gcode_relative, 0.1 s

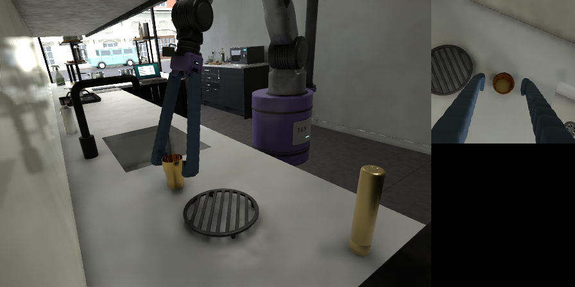R 252 -695 70, 10 -31 -95, -95 -30 0, 108. Camera 887 -930 383, -80 48 -36, 54 84 -7

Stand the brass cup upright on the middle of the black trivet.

G91 G1 X0.0 Y0.0 Z0.0 A0.0 B0.0 C0.0 S67.9
